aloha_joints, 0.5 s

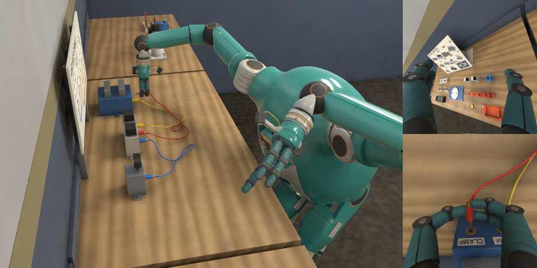R joints 124 127 -113 77 106 -77 -100, 318 -710 38, 5 -1 -100, 30 95 1, 6, tips 0 -13 129, 12 8 130, -12 11 130. L joints 28 113 38 128 -107 84 -74, 501 360 332, 83 25 -50, -23 -67 -71, 126, tips 0 75 145, 12 -74 147, -12 -74 147. Torso joints 369. Base. Camera 934 906 859, -42 -75 -51, -87 49 0
[0.491, 1.968, 0.668, 2.227, -1.863, 1.470, -1.294, 1.00, 0.000, 0.075, 0.145, 0.012, -0.074, 0.147, -0.012, -0.074, 0.147, 2.170, 2.208, -1.981, 1.352, 1.853, -1.344, -1.740, 0.05, 0.000, -0.013, 0.129, 0.012, 0.008, 0.130, -0.012, 0.011, 0.130, 0.369, 0.000, 0.000, 0.000]

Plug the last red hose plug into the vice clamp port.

[0.491, 1.967, 0.669, 2.228, -1.863, 1.471, -1.294, 1.00, 0.000, 0.075, 0.145, 0.012, -0.074, 0.147, -0.012, -0.074, 0.147, 2.165, 2.165, -1.992, 1.316, 1.866, -1.333, -1.719, 0.00, 0.000, 0.000, 0.120, 0.012, -0.004, 0.123, -0.012, 0.000, 0.123, 0.369, 0.000, 0.000, 0.000]
